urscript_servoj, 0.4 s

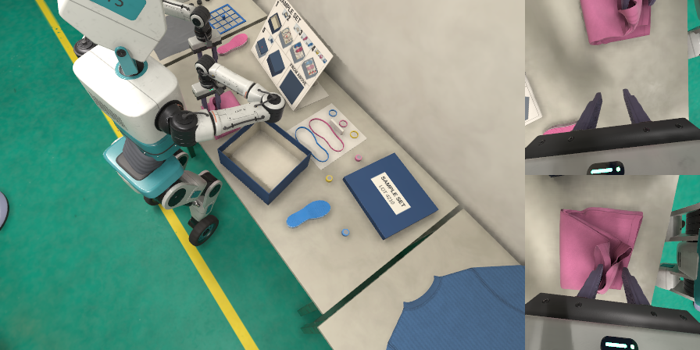R joints 79 28 -87 127 -98 93 28, 298 -69 35, -3 1 -100, -94 34 3, 45. L joints 90 27 -89 100 90 -90 -37, 442 83 77, 0 0 -100, -94 35 0, 51. Torso joints 307. Base. Camera -246 -801 1214, 34 27 -90, 65 -76 1
servoj([1.3739, 0.4956, -1.5249, 2.2153, -1.7148, 1.6215, 0.4880]) # right
rq_move(165) # right
servoj([1.5707, 0.4739, -1.5583, 1.7452, 1.5756, -1.5790, -0.6535]) # left
rq_move(154) # left
set_torso([0.307])
set_base([0.000, 0.000, 0.0000])

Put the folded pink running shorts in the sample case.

servoj([1.3601, 0.4745, -1.5229, 2.2326, -1.6951, 1.6204, 0.5266]) # right
set_base([0.000, 0.000, -0.0004])
